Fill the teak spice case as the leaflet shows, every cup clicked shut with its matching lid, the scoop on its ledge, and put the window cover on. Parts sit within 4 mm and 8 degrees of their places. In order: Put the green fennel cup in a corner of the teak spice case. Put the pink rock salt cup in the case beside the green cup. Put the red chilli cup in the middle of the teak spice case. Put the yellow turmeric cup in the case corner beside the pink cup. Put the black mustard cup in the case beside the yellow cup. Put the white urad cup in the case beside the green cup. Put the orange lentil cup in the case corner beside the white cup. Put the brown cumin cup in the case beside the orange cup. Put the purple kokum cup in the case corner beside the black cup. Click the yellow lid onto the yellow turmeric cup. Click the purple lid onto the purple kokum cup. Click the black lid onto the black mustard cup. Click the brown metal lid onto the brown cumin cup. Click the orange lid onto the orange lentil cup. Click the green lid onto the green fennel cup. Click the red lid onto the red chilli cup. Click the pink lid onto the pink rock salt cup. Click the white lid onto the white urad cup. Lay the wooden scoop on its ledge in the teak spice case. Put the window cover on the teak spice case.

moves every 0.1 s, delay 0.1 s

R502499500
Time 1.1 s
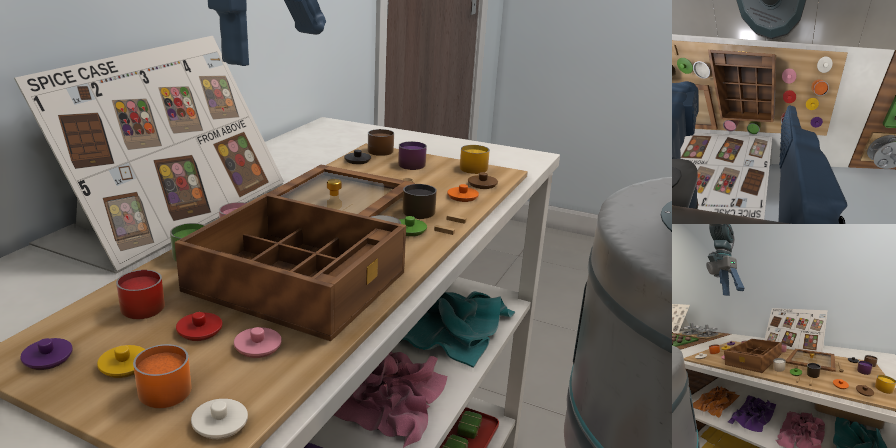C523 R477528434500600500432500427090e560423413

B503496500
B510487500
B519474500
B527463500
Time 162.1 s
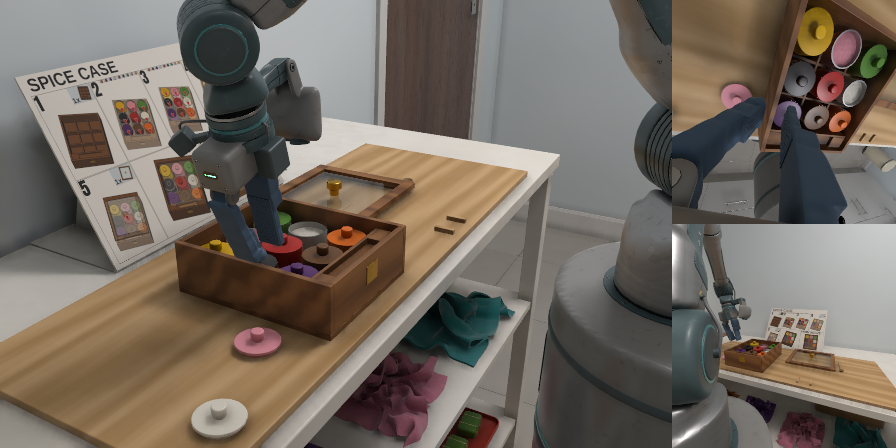C523 R481584444513596523548474583024e550467434

R499533478
R501525491
R502514499
R502506500
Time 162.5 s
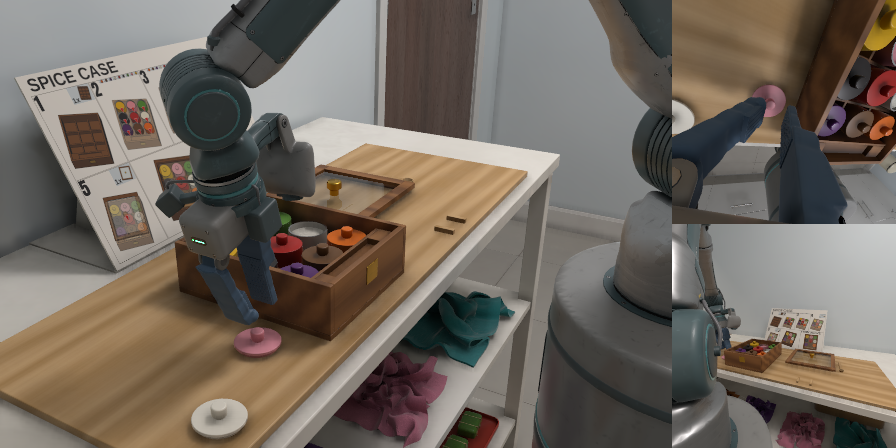C523 R480597431513596523548474583024e543473429

R501501500
hold
hold
hold
hold
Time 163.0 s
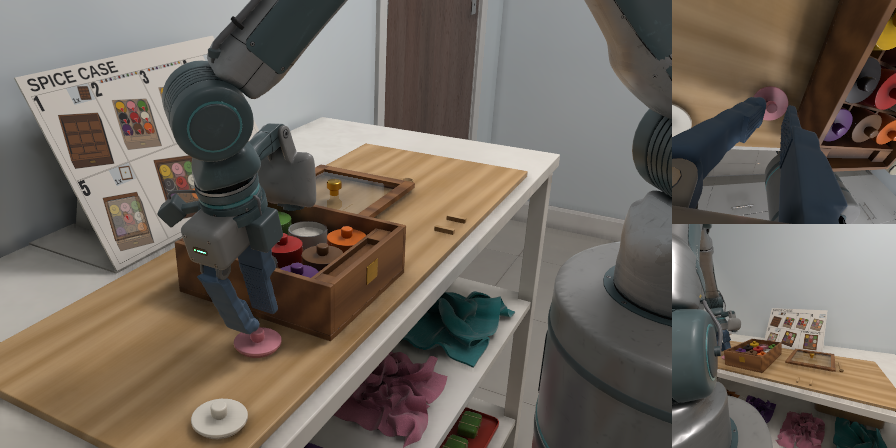C523 R480599431513597522548474584024e542473429

R502505501
R502512501
R502517500
R502517499
R502512499
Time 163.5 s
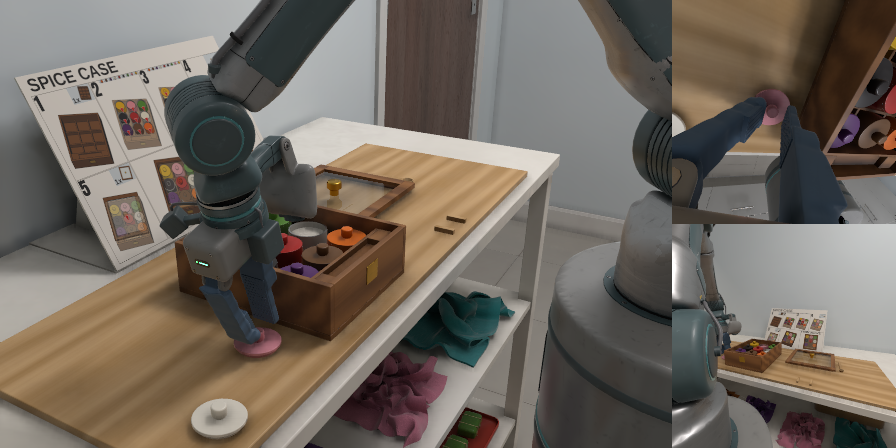C523 R480603431513597522548474584024e539475428

R502506500
R502503501
R502503501500500500485
hold
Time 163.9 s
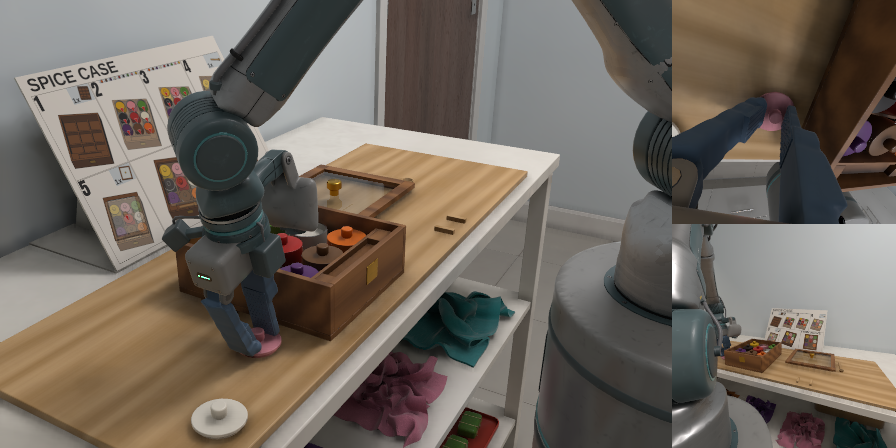C523 R480606430513597522549475584023e538476428

hold
hold
hold
R502501501500500500494
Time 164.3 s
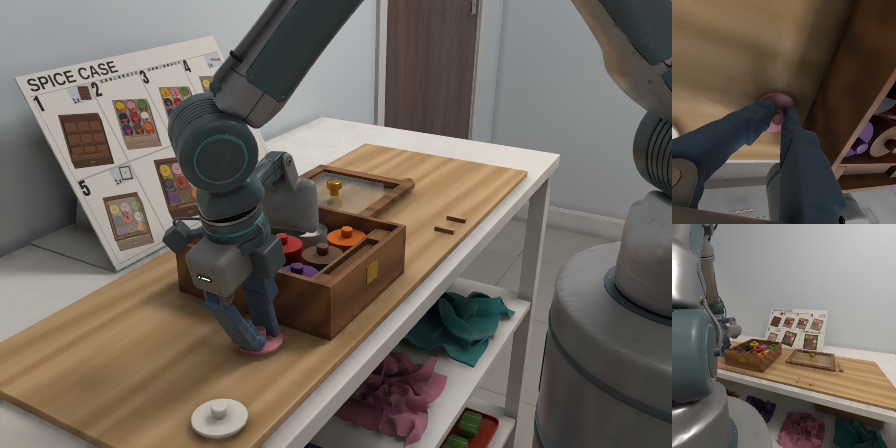C523 R480606430513597522549475584014e538476428

R502498501
R502488501
R501475501
R501459500
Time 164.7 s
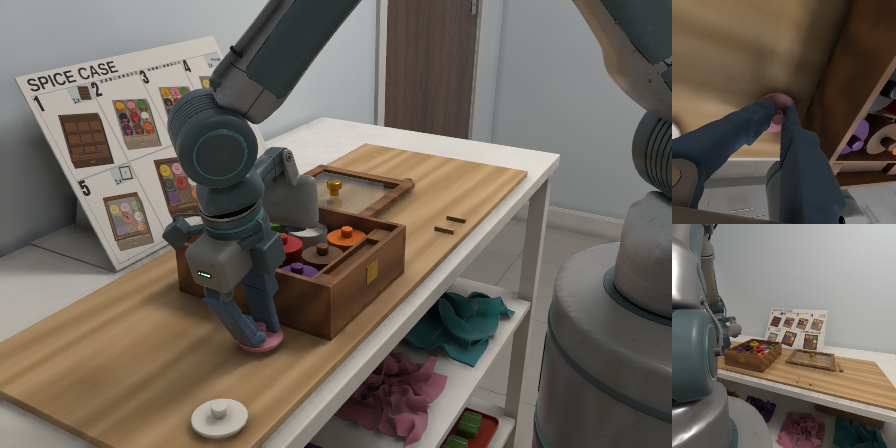C523 R480605431513597522549475584014e539476428

R501450501
R499448510
R497453522
R494467537
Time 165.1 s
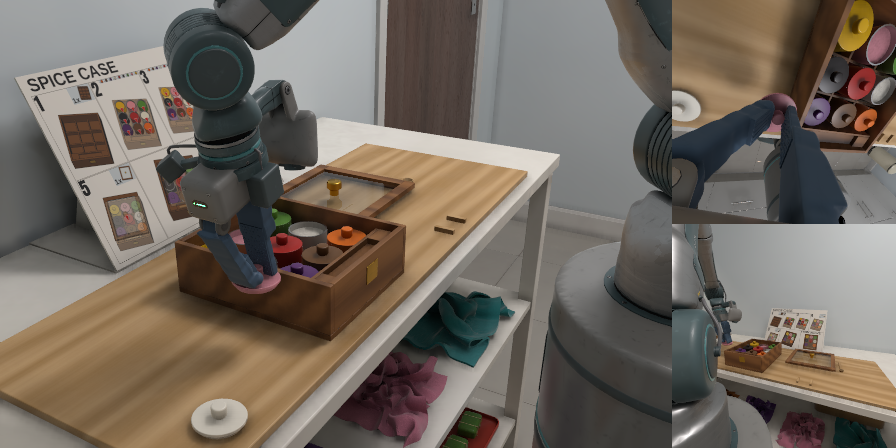C523 R480585433512597521549475584014e548469431

R492480547
R491491553
R491495554
R491498554
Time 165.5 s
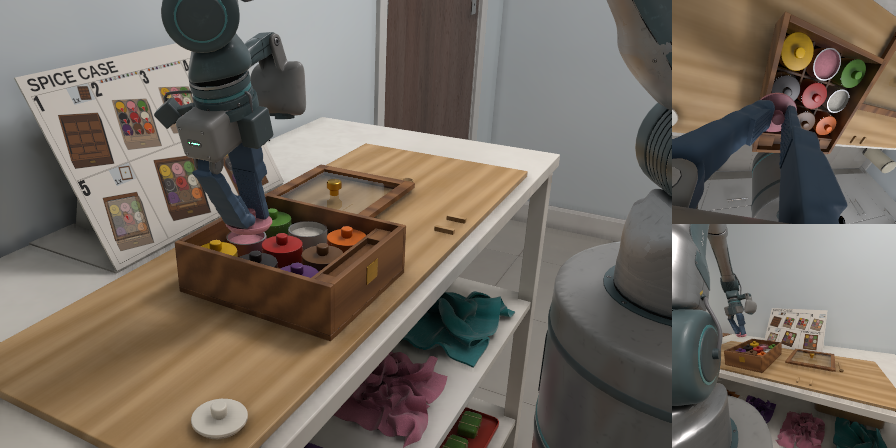C523 R476578452513597521549476584014e550467438

R491500553
R492508549
R493517543
R496520528502499501500
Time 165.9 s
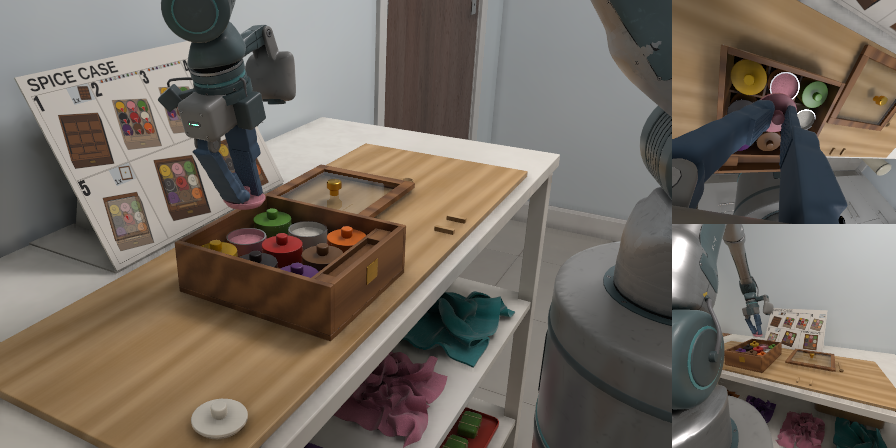C523 R472579471513597521549475584014e546470447

R498517513
R500510503
R501505501500500500500
hold
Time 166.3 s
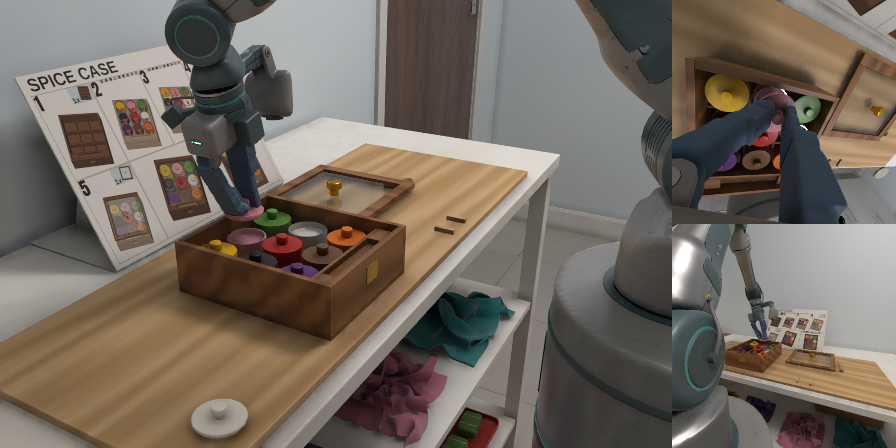C523 R470586479512597523548474584014e542473450

R501500500
hold
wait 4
R503503499
R504508499
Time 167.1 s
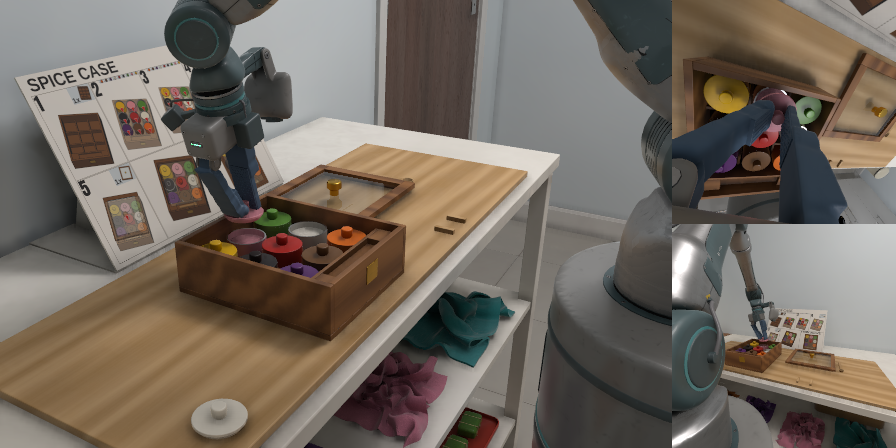C523 R470587479513597522548474584014e541473451

R503512499
R501513500
R501512500
R501510500
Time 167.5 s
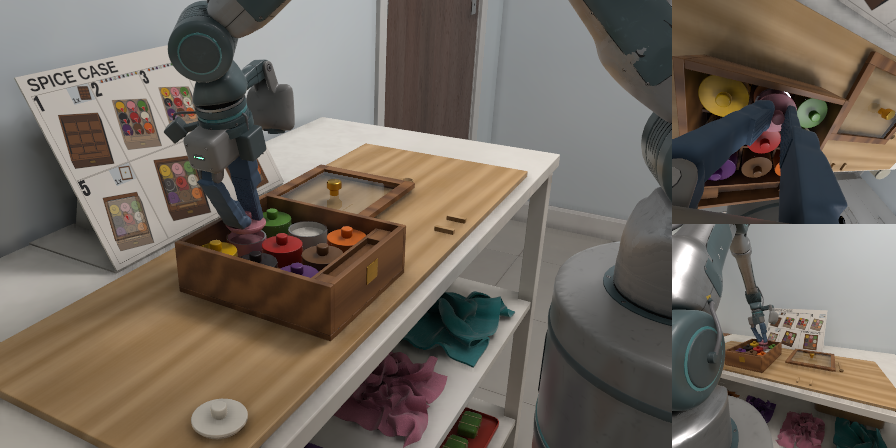C523 R471591479513597522548474584014e540475451

R501509500
R501510500
R501508500
R501505500
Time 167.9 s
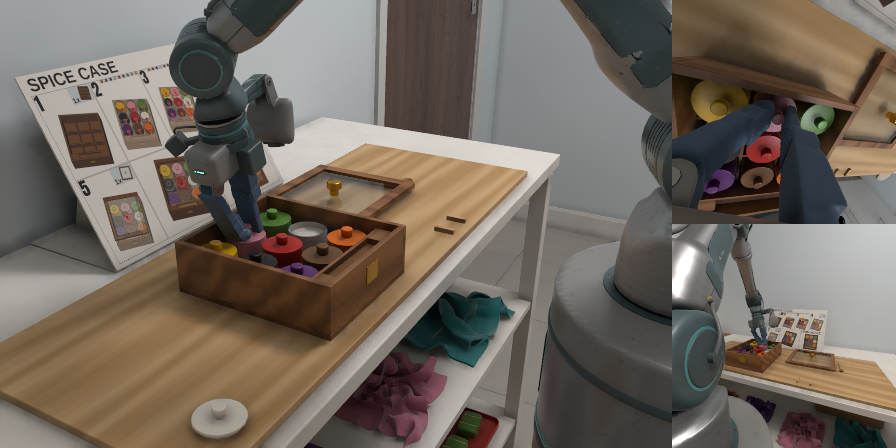C523 R470595479513597522548474584014e538477451

R501493500
R502481500
R502480500
R502488500
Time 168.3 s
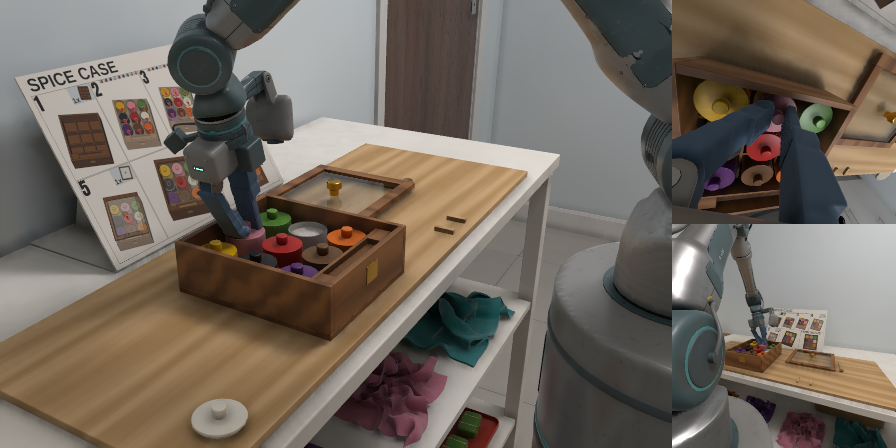C523 R470593479513597522548474584014e539475451

hold
R501498500
hold
hold
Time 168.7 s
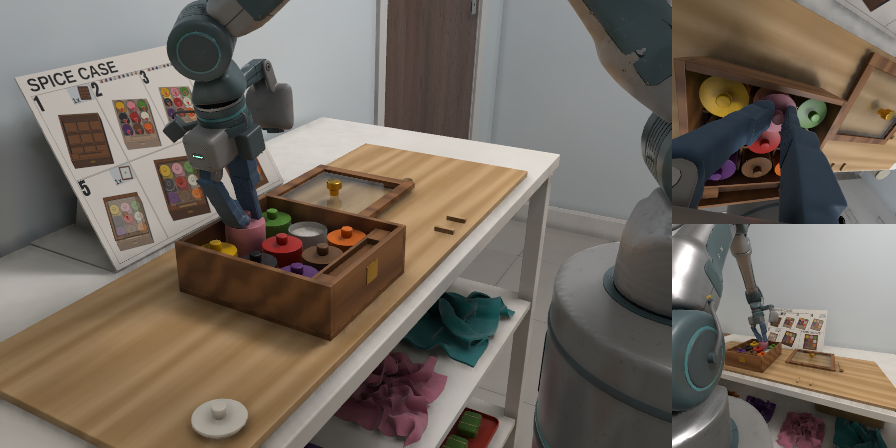C523 R470590479513597522548474584014e540475451

hold
R501509500
R501517500500500500515
R502515500500500500505
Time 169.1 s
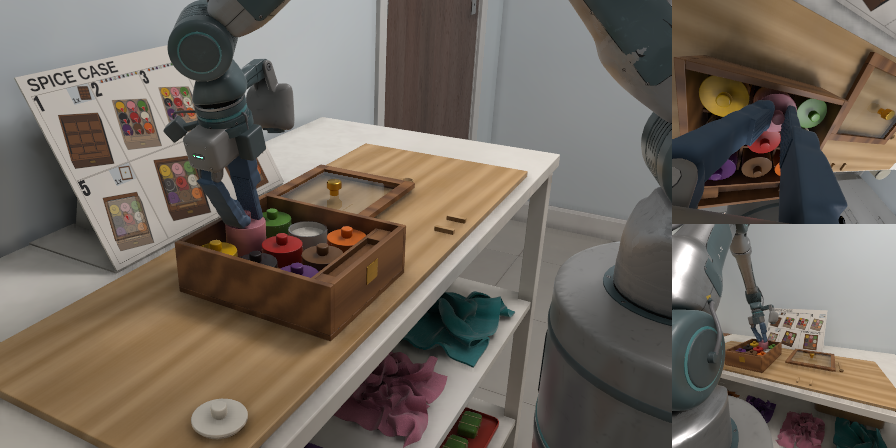C523 R470591479513597522548475584014e540475451

hold
R502499500
R501498500
R501487500
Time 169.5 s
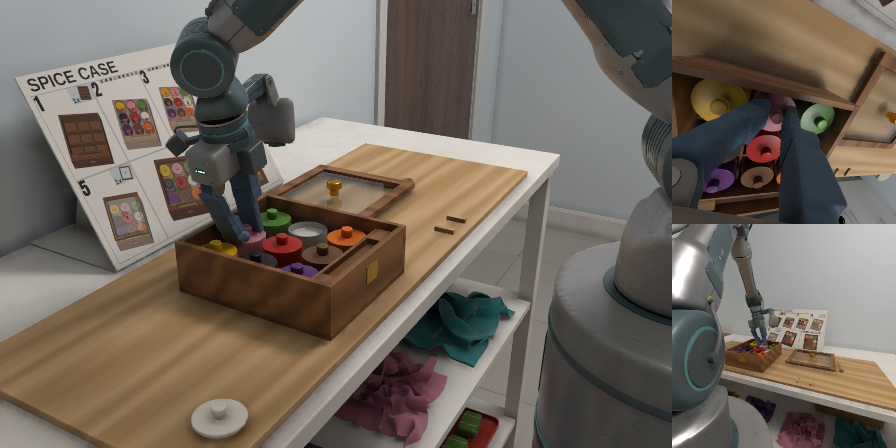C523 R471595479513597522548474584019e538476451

R502473497500500500505
R503465482
R503466465
R503479450
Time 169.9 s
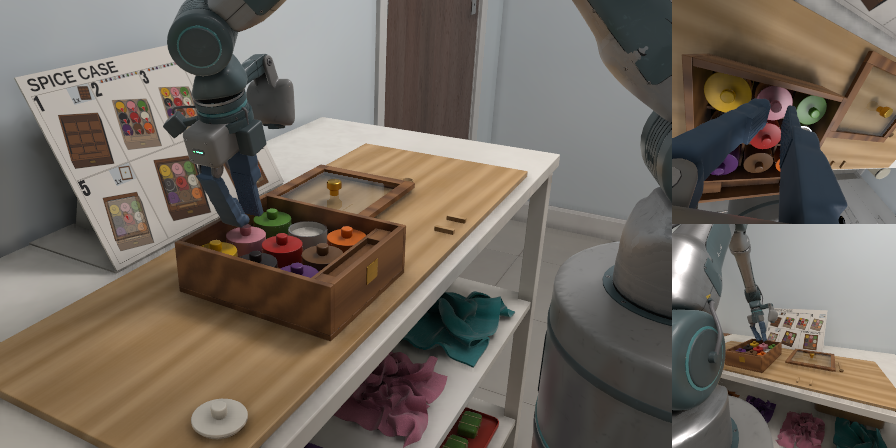C523 R471587476513597522548475584022e542473449

R503493443
R503503441
R504505441
R504506441
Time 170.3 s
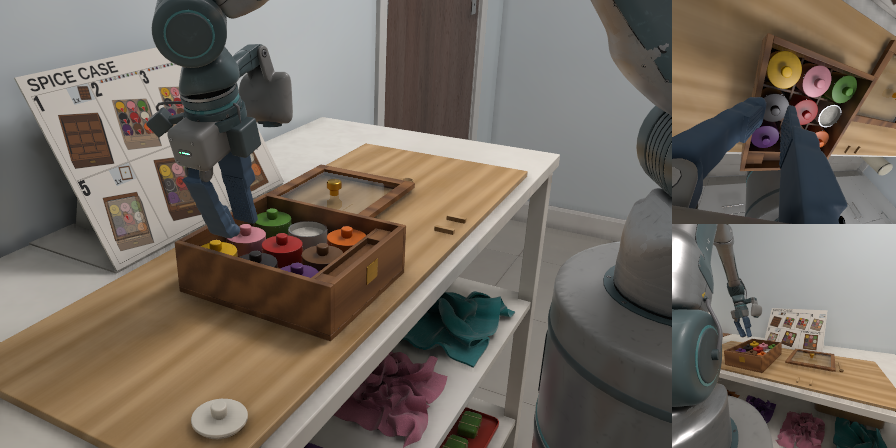C523 R472582454512597523548474584024e545470439

R504506441
R503505441
R503505441
R503505442
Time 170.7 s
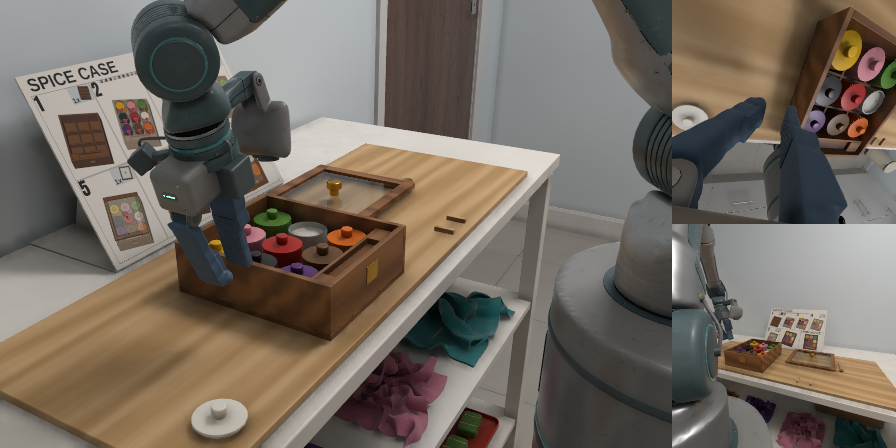C523 R473585430513596523548474584024e544472429

R503507443
R504514446
R504522452
R503524468
